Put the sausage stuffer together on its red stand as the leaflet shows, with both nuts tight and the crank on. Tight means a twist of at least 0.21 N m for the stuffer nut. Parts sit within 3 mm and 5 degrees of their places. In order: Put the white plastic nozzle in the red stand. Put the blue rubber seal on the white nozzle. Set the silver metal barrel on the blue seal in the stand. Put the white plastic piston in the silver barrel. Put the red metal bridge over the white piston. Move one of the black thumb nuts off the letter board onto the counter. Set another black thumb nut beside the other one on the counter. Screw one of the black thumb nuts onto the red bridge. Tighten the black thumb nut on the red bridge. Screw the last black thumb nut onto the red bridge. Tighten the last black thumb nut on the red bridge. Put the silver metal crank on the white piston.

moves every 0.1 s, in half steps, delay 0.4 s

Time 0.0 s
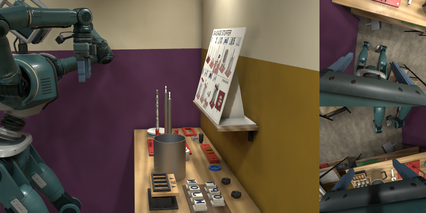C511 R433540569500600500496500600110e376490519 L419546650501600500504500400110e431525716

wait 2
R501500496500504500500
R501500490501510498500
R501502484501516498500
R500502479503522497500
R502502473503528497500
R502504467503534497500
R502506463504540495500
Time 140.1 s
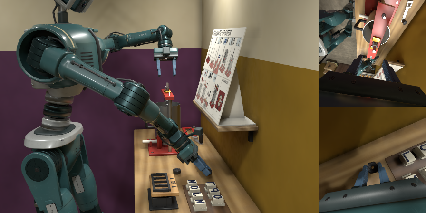C511 R543625554566574489483500401028e479545501 L510546651504588452600499506058e443510714

R448504500500514500500
R454510500500510500500
R462518500500506500500
R475520500
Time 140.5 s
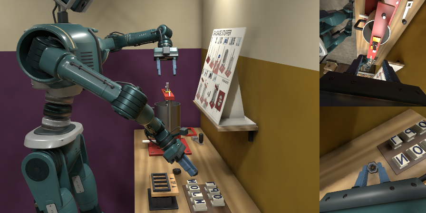C511 R529625554564575482472500404028e477547500 L510546651504588452600499506058e443510714

R487516500
hold
hold
hold
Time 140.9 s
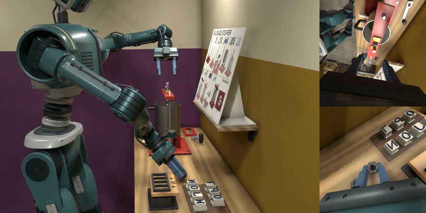C511 R520628554563574478466501406028e476550501 L510546651504588452600499506058e443510714

R500502500
R501502498500500500515
R500502500500500500513
R500500500
hold
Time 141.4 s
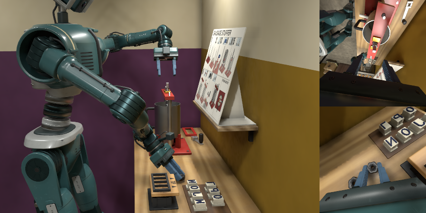C511 R519629553563574478466501406028e476551501 L510546651504588452600499506058e443510714

hold
hold
hold
hold
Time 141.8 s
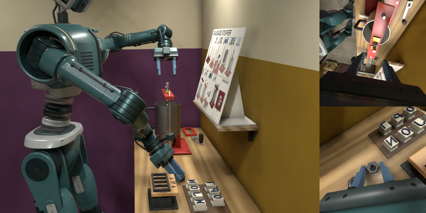C511 R519630553563574478466501406041e476551501 L510546651504588452600499506058e443510714

R500498500
R497488501499500502500e506488500
R493476502501502503500
R489458501503502505500
R486444498502502507500
R482434496501502509500
R477432493503502509500
R478432484503500509500e501456465
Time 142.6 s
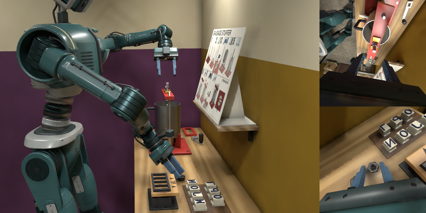C511 R517624554561576478465501406041e477548500 L510546651504588452600499506058e443510714

R476434476503500509500
R476436471503500509500
R476440469503500509500
R479446468503500509500
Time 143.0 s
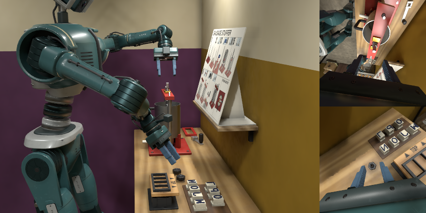C511 R513611552556580479465501406041e477542495 L510546651504588452600499506058e443510714

R481454467502500507500
R481462460500500506500
R481468454500500506500e471468453
R482468450503500505500
